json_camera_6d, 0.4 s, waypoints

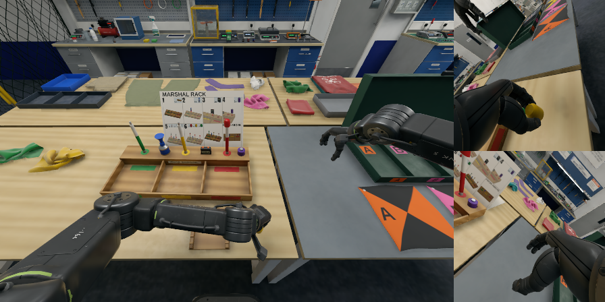R 346 -4 565, 0 71 71, -1 -71 71, 60, tips 12 3 104, 20 76 105, 5 75 105, -9 34 55, -18 32 50. L 107 253 552, 1 70 71, -74 48 -47, 18, tips 12 -21 105, 20 -52 105, 5 -50 105, -9 -35 48, -18 -35 43. Base. Head 0 45. Camera 639, 0 -71 -71
{"right": {"position": [0.346, -0.004, 0.565], "rotation": [-1.000, 0.008, -0.011, -0.013, -0.708, 0.706], "gripper": 0.060, "thumb": [0.012, 0.003, 0.104], "index": [0.020, 0.076, 0.105], "middle": [0.005, 0.075, 0.105], "ring": [-0.009, 0.034, 0.055], "little": [-0.018, 0.032, 0.050]}, "left": {"position": [0.107, 0.253, 0.552], "rotation": [0.671, 0.525, -0.523, -0.741, 0.482, -0.467], "gripper": 0.018, "thumb": [0.012, -0.021, 0.105], "index": [0.020, -0.052, 0.105], "middle": [0.005, -0.050, 0.105], "ring": [-0.009, -0.035, 0.048], "little": [-0.018, -0.035, 0.043]}, "base": [0.000, 0.000, 0.000], "head": [-0.001, 0.785]}

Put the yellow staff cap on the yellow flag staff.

{"right": {"position": [0.346, -0.004, 0.565], "rotation": [-1.000, 0.008, -0.011, -0.013, -0.708, 0.706], "gripper": 0.061, "thumb": [0.013, 0.003, 0.104], "index": [0.020, 0.076, 0.105], "middle": [0.005, 0.076, 0.105], "ring": [-0.009, 0.034, 0.055], "little": [-0.018, 0.032, 0.050]}, "left": {"position": [0.061, 0.169, 0.548], "rotation": [0.772, 0.450, -0.449, -0.636, 0.545, -0.547], "gripper": 0.002, "thumb": [0.014, -0.037, 0.101], "index": [0.019, -0.045, 0.103], "middle": [0.005, -0.045, 0.103], "ring": [-0.009, -0.036, 0.047], "little": [-0.018, -0.035, 0.043]}, "base": [0.000, 0.000, 0.000], "head": [0.000, 0.785]}
